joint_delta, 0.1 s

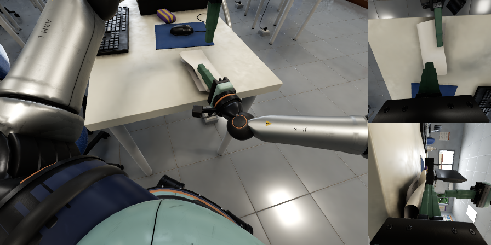R joints 92 8 -114 104 -25 -51 -145, 479 184 791, 64 77 1, 6 -6 100, 0. L joints 111 24 -90 58 -79 108 -96, 540 195 858, 0 2 -100, -74 67 2, 0. Torso joints 76. Camera 102 35 1084, 49 27 -83, 49 -87 0

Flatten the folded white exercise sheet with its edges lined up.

R472495489479467501512500 L500500500500500500500501
